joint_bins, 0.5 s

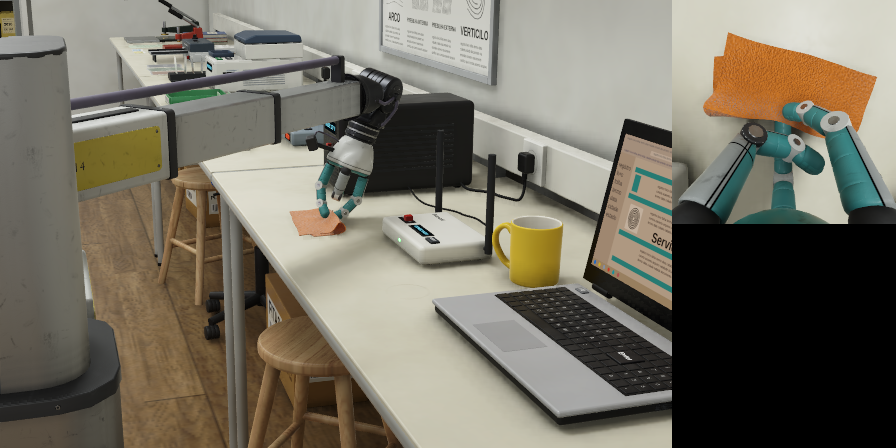R joints 51 220 220 14 -107 -27, 601 -592 20, 0 38 -93, 93 -35 -14, 14, tips 0 28 100, 8 2 146, -8 3 146. Torso joints 548. Camera -1129 -104 510, 92 -27 -27, -28 -96 0

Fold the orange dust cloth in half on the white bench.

128 129 129 128 129 136 18 128 127 127 132 130 128 126 129 129 128
